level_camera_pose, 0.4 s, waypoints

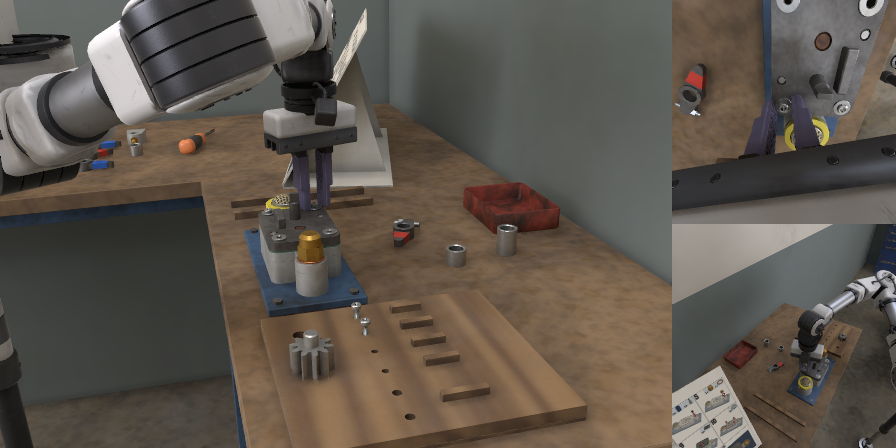R -39 304 887, 0 100 0, -88 0 -48, 18. Base. Camera 383, -1 36 93, 100 3 0
R490576472500600500412500452018 B500500500

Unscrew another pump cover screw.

R490576472500600500413500451000
